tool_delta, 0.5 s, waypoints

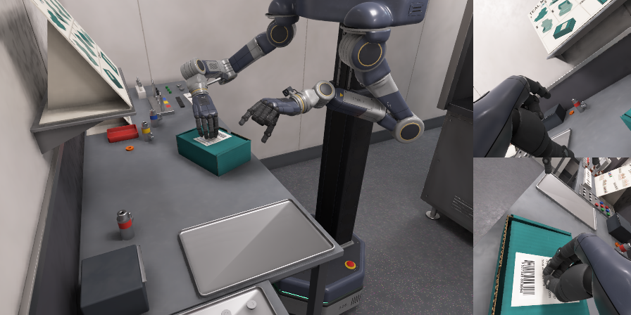R -101 481 1011, 6 100 -4, 31 -6 -95, 0, tips 14 43 122, 21 54 124, 4 54 123, -12 57 122, -27 59 109. L 36 391 838, -62 71 -34, 62 71 33, 61, tips 15 5 125, 15 -99 125, 7 -43 74, -10 -40 66, -21 -39 60. Base. Camera 570, -2 50 87, 100 4 0

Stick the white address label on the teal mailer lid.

R501499505501501500500t501497501i500499500m500502501r500501500l500501500 L486495500500501500511t500507499i500493498m500500500r500500500l500500500 B500500500
